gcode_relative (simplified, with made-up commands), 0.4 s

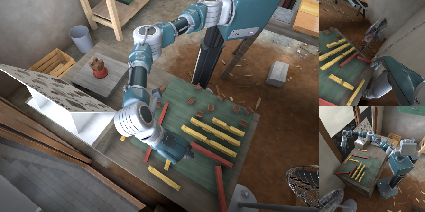R 592 -430 1140, 0 0 -100, 50 86 0, 74, tips 15 2 125, 24 91 125, 6 91 125, -10 40 66, -21 39 60. Base. Camera 723 -496 1707, -46 8 -88, 17 99 0

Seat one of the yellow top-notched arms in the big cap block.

G91 G1 X-0.1 Y0.0 Z-11.8 A0.0 B0.0 C0.0 S74.5
M100 (base) 0.0 -0.1 0.1
